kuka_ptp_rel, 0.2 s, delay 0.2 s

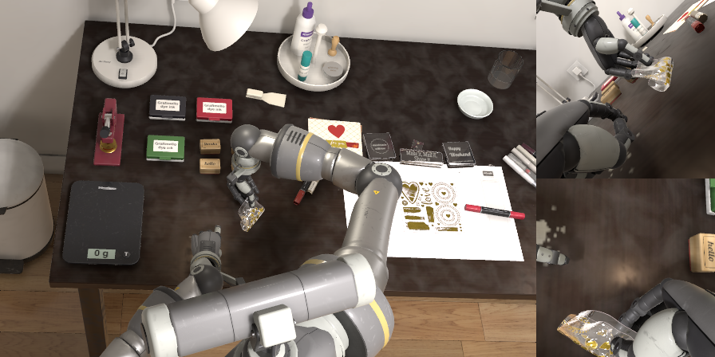R joints 78 67 -68 89 78 -84 17, 548 -401 795, -67 -6 -74, 74 5 -67, 0, tips 13 35 103, 18 47 104, 3 47 104, -11 43 102, -23 45 92. L joints 70 0 -88 90 1 -52 56, 535 -260 764, 24 -24 -94, -63 70 -34, 0, tips 27 -65 80, 24 -92 102, 5 -33 54, -8 -32 50, -18 -32 46. Torso joints 168. Camera -20 426 2360, 31 -48 -82, -72 -68 12

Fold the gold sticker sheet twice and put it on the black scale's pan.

R: PTP_REL {A1 -1.57, A2 1.56, A3 0.43, A4 2.16, A5 -1.27, A6 4.44, A7 0.97}
